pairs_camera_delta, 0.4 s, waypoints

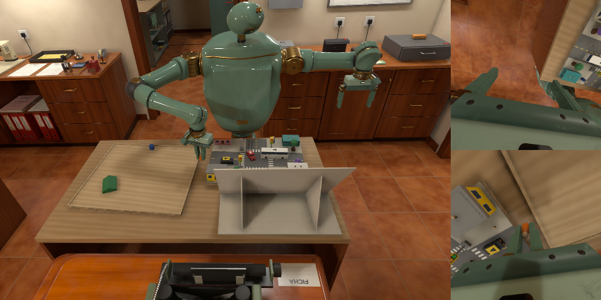R -107 29 1210, 4 79 61, -93 -20 32, 15. L 535 -191 1151, 4 79 61, -100 3 4, 110. Base. Camera 812, -4 -79 -61

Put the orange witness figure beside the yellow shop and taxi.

R: position x=+66 y=+19 z=-23 rotation rx=-0.5 ry=-1.6 rz=-1.7 grip=-14 | L: position x=+0 y=+0 z=+0 rotation rx=+0.0 ry=+0.0 rz=+0.1 | base forward=+0 left=+0 turn_left=+0.0
